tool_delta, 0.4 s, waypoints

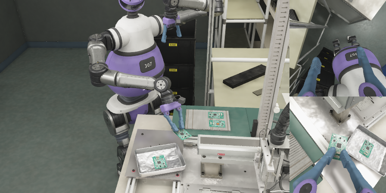R 98 896 1109, 29 81 -50, -86 0 -50, 14. L 109 686 1654, 0 100 0, -81 0 -59, 100. Camera 967, -3 54 84, 100 6 0

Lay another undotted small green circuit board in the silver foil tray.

R535575540477501532495 L500500500
